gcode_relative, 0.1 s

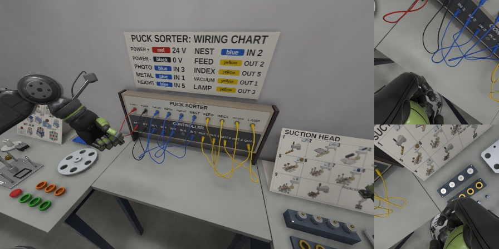R 348 -305 326, -3 87 -49, 37 -44 -82, 14, tips 17 27 106, 17 67 108, 7 44 74, -10 40 66, -21 39 59. L 352 294 328, -3 -87 -49, -37 -44 82, 14, tips 17 -27 106, 17 -68 108, 6 -43 74, -10 -40 66, -22 -40 59. Base. Head 15 35. Camera 105 23 612, 79 21 -57, 26 -97 0

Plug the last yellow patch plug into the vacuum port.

T1 G91 G1 X0.2 Y-0.4 Z-0.1 A0.0 B0.0 C0.0 S14.1
T2 G91 G1 X0.0 Y0.4 Z-0.2
